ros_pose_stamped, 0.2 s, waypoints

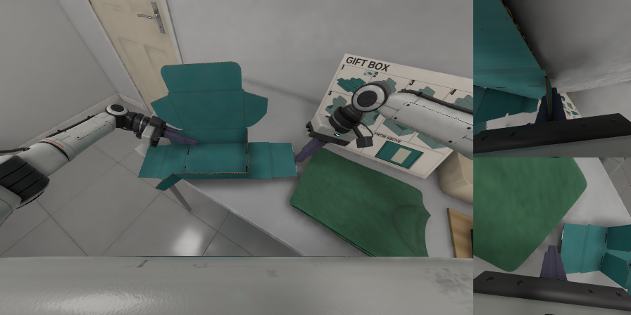R 470 -227 38, 1 31 -95, 2 95 31, 0. L 551 163 36, -3 -90 -44, 100 -3 0, 3. Base. Head 0 54. Camera 142 0 495, 58 0 -81, 0 -100 0
right_pose: {position: {x: 0.4704, y: -0.2269, z: 0.0376}, orientation: {x: 0.010, y: 0.987, z: 0.158, w: 0.004}}
right_gripper: {position: 0.0000}
left_pose: {position: {x: 0.5511, y: 0.1630, z: 0.0362}, orientation: {x: 0.609, y: 0.592, z: -0.379, w: 0.368}}
left_gripper: {position: 0.0026}
base: {forward: 0.0000, left: 0.0000, turn_left: 0.000}
head: {pan: 0.001, tilt: 0.948}

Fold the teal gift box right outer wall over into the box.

right_pose: {position: {x: 0.4699, y: -0.2267, z: 0.0370}, orientation: {x: 0.011, y: 0.988, z: 0.157, w: 0.000}}
left_pose: {position: {x: 0.5520, y: 0.1643, z: 0.0555}, orientation: {x: 0.595, y: 0.583, z: -0.395, w: 0.388}}
left_gripper: {position: 0.0030}
base: {forward: 0.0000, left: 0.0001, turn_left: 0.000}
head: {pan: -0.001, tilt: 0.948}
